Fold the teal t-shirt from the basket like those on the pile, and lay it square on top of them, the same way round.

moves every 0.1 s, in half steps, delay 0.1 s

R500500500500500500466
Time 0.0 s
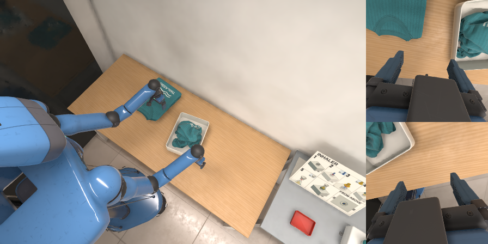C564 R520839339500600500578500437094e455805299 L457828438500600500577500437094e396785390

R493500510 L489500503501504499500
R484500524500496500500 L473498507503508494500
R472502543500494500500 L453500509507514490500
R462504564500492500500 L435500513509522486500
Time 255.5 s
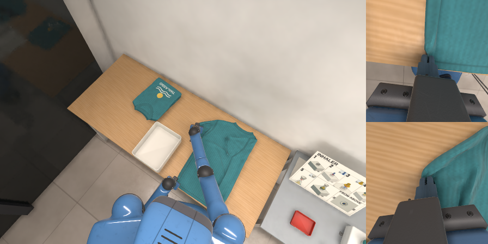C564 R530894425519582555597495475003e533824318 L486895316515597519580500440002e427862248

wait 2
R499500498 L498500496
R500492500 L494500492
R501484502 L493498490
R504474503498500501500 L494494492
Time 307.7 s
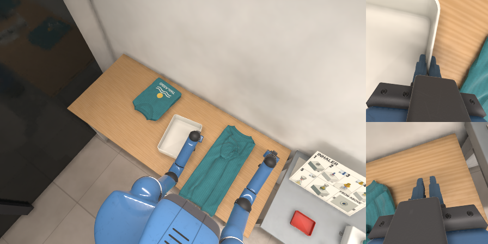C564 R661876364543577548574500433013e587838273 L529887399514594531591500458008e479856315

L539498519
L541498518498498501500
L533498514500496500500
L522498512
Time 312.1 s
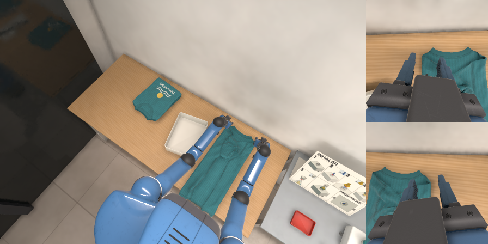C564 R636860384523578559593500464045e583832282 L586861421547578541566499425046e507828338

hold
R500500500
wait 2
L499502498
hold
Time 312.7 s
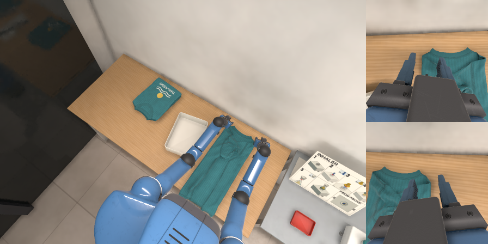C564 R636860384523578559593500464045e583832282 L586861422548578541566499425046e506828338

hold
L500498500
hold
R500504500 L500504500
R500516500e500516500 L500516500e500516500
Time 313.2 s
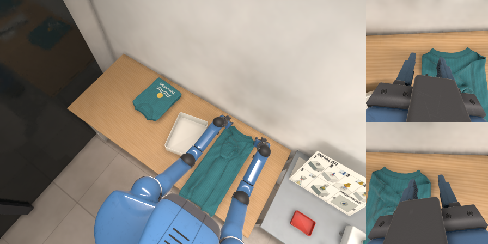C564 R636860384523578559593500464045e583832282 L586862421548578541566499425046e506829338

R499532498e500534500 L500532500e500534500
R499546498e499544498 L500546500e500544500
R501550502e499542498 L500550500e499542498
R500544500e500540500 L500544500e499540498
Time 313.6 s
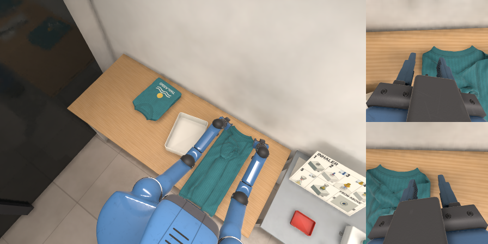C564 R636869384523578559593500464045e583838282 L586870421548578541566499425046e506834338

R499538498e500540500 L500538500e500540500
R499534498e500540500 L500532500e500540500
R500526500e501536502 L499524498e501538502
hold
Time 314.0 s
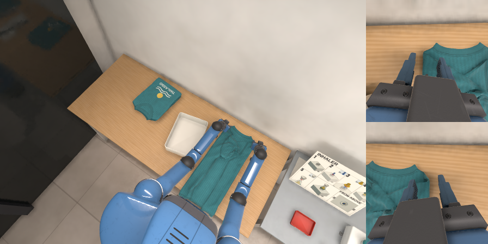C564 R636877384523578559593500464045e583847282 L586878421548578541566499425046e506843338

L500500500
hold
hold
hold
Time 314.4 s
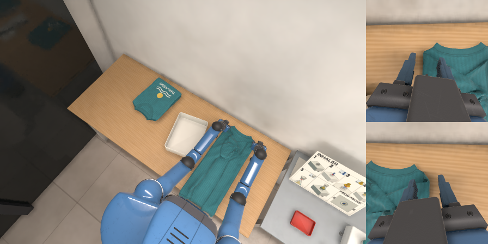C564 R636878384523578559593500464045e583849282 L586879422548578541566499425046e506846338

R501512504 L504512507
R504524509501502502500 L509522513499498498500
R506536516502506506500 L512534518498494497500
R507546517502506506500 L515540522498492497500
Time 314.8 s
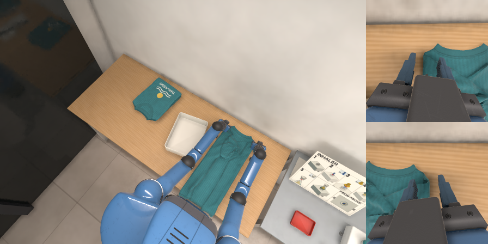C564 R637881385523578559593501463045e584849282 L587882423548578541567498425046e507844339

R503544512502504503500 L510538515
R503534508502504503500 L506532508499496498500
R502526503 L499526503
R501522502 L500520500
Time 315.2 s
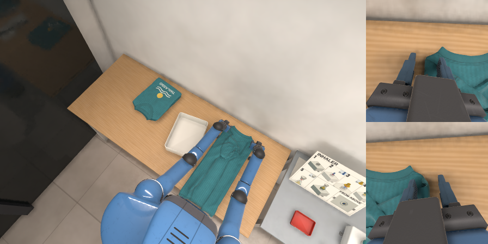C564 R638890388522578559591505459045e585846284 L589891426547578541569496428046e509839341

R501518502 L500518500
R501512502 L501514502
R500506500
hold
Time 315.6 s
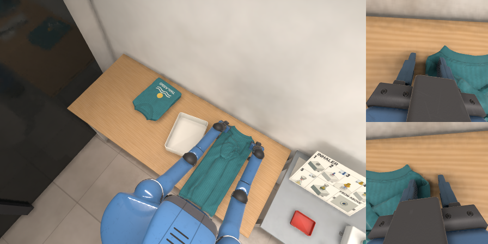C564 R638894388522578559591505459045e585845285 L589894427548578542569496428046e510838342

R500502500
hold
R500502500500500500460 L500502500500500500460
R497504502500500500460 L502504496500500500460
R492504506499500498460 L506506494500500500460
R487504506 L510506491
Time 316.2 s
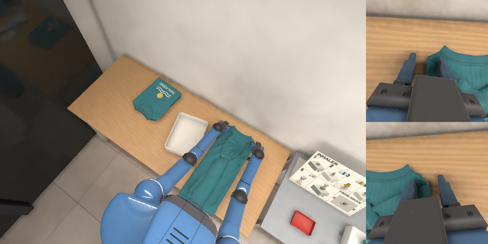C564 R638894388522577559591505459045e585845285 L589894426548577542569496428046e510838342

R486504507 L511506488499500503460
R489504505498500501468 L506506491499500503472
L506506494
R498506501
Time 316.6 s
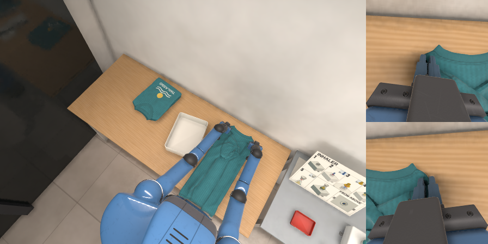C564 R635894390522578559591505459004e584845285 L591894424548577542569496428003e511838341

hold
hold
hold
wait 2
R498500497 L498500497
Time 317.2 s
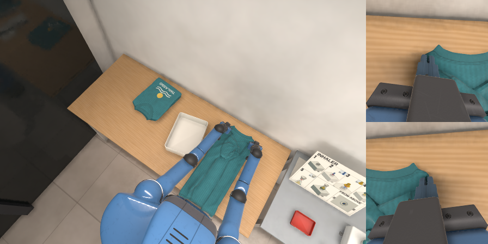C564 R635894390522578559591505459003e583845285 L592894424547577542570496428003e511838341

R497492492 L493492493
R495482486 L489482488
R489470481502500499500 L486468483
R483460475502502496500 L480460475502500499500
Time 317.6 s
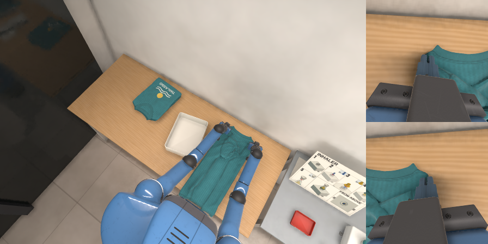C564 R634891388522578559591505459003e583848284 L590891422547578541570496428003e509842339

R479456473502502496500 L477456470505500497500
R477456470505500497500 L474456469505500497500
R476458468505500497500 L474454469503500498500
R474454465505500497500 L471452464505498497500
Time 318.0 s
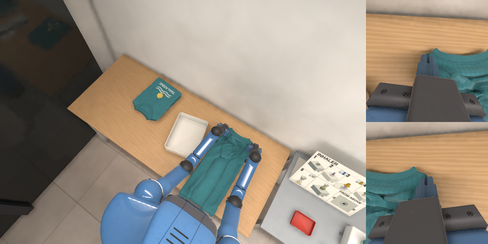C564 R629882381525575561591503459003e579855278 L585881416549576544569497428003e504852333

R472448461505502497500 L468450459506498494500
R469446461506502498500 L468448456504500495500
R468444459506500498500 L468448456505500497500
R467444457505500497500 L469448458505498497500
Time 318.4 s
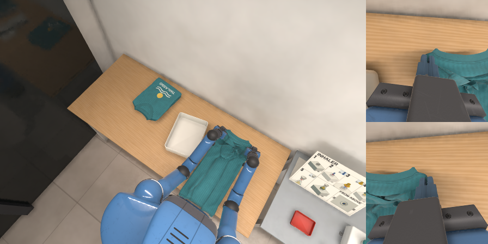C564 R623870373527572564591503458003e574862272 L578870407551572547570497428003e499860326

R467446457505502497500 L469446458505498497500
R469448458505502497500 L469444458507498496500
R471446457507502496500 L468446456507498496500
R470446460507500496500 L468446456507500496500
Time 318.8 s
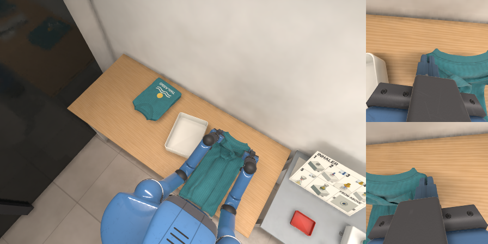C564 R616859363530568567590502457003e571866267 L570859397553568551571498429003e495865321

R470446462507500496500 L468446456507500496500
R469446461506502494500 L469444458507498496500
R469448458506502494500 L472446459507498496500
R469448458507500496500 L471446457507500496500
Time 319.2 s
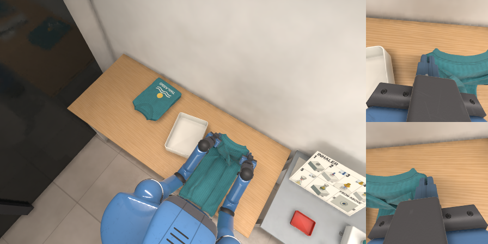C564 R609847354533563570590501456003e568868264 L563847388555563555571499430003e493868317

R472452461507500496500 L472450459507500496500
R477460470505500497500 L478460467505500497500
R483472478503500498500 L484470477503500498500
R491486490 L492484488
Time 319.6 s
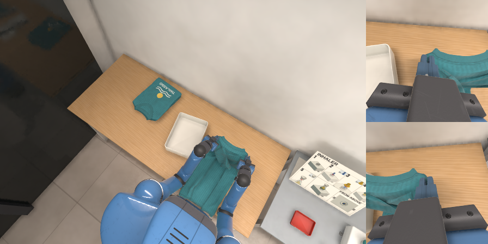C564 R603837346535559573590500456003e566870263 L557837380557559557571499430003e493869315

L498494497
R501498502
hold
hold
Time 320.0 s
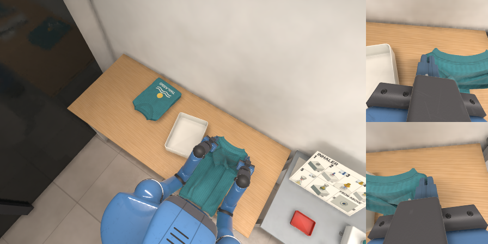C564 R602836345535559573590500456003e566869264 L557836379557559557571499430003e493869315

hold
hold
hold
hold
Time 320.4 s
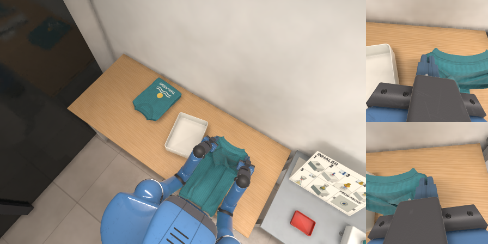C564 R602836345535559573590500456003e566869264 L557836379557559557571499430003e493869315

hold
hold
hold
hold
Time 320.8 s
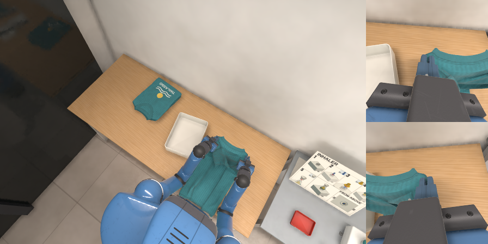C564 R603836345535559573590500456003e566869264 L557836379557559557571499430003e493869315

hold
hold
hold
hold
hold
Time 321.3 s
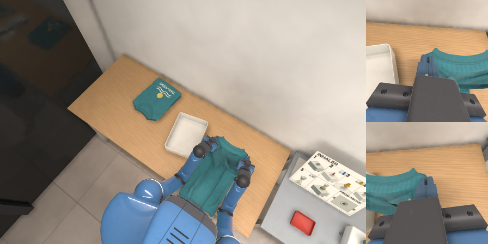C564 R603836345535559573590500456003e566869264 L557836379557559557571499430003e493869315

R501500502 L501500502 B499500500
R502500503 L503500505 B497500500
R503498505 L503498505 B496500500
R503496505 L503498505 B496500500
